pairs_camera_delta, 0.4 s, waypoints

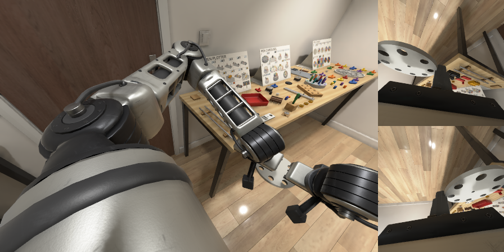R 327 166 366, 38 34 86, -73 -45 51, 0. L 222 104 435, 37 34 87, -75 -45 49, 0. Base. Head 58 42. Camera 1272, 0 -74 -67

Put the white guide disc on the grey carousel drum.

R: position x=-2 y=-1 z=+1 rotation rx=+0.3 ry=-0.4 rz=-0.1 grip=+1 | L: position x=+2 y=+0 z=-1 rotation rx=-0.2 ry=+0.4 rz=-0.1 grip=+1 | base forward=+17 left=+0 turn_left=-0.4 | head pan=-0.1 tilt=+0.0
